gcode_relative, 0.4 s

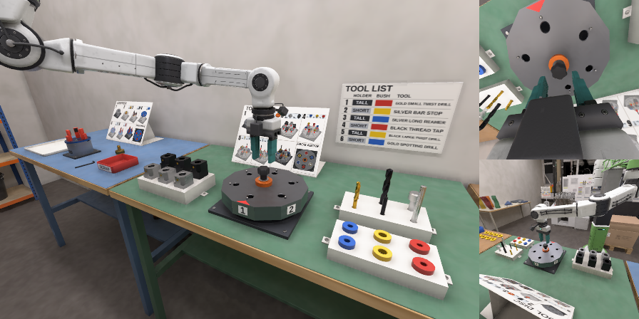R 521 -597 170, 0 0 -100, 42 91 0, 50. Base. Camera -125 -709 415, 90 26 -36, 27 -96 -4

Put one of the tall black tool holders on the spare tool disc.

M100 (base) -7.0 -9.4 0.7
